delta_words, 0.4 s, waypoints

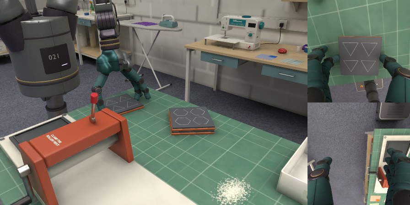R -653 217 518, 0 100 0, 71 0 71, 202, tips 0 -119 232, 37 116 235, 0 116 235, -37 116 235. L -165 488 1006, 10 98 -14, -82 1 -57, 149, tips 0 94 231, 37 -125 232, 0 -84 234, -37 -125 232. Camera 486, -1 45 89, 100 3 0

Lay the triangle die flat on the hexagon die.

R right 0 tipaway 0t500500500i500500500m500500500r500500500 L right 1 up 13 away 1 tipaway 0 close 15t500466501i500501500m500547496r500501500
